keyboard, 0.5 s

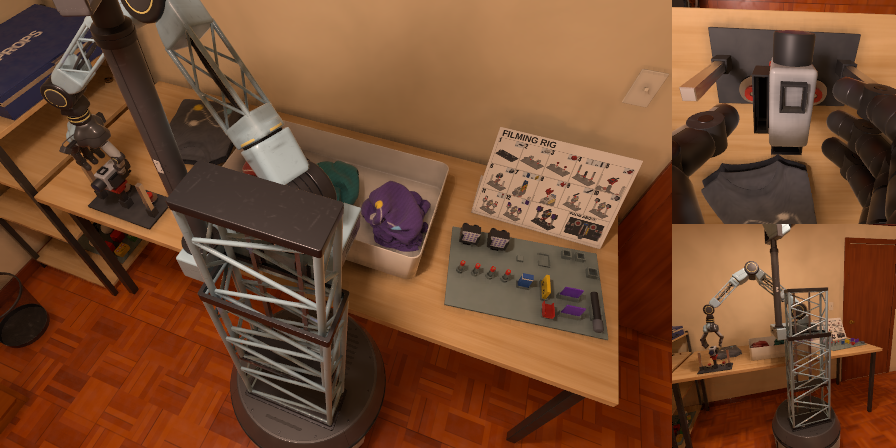R -715 966 980, -3 100 2, -92 -3 39, 77, tips 0 -52 176, 30 49 178, 0 49 178, -30 49 178. Base. Camera 1181, 0 79 61, 100 0 0

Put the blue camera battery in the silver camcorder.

> r22
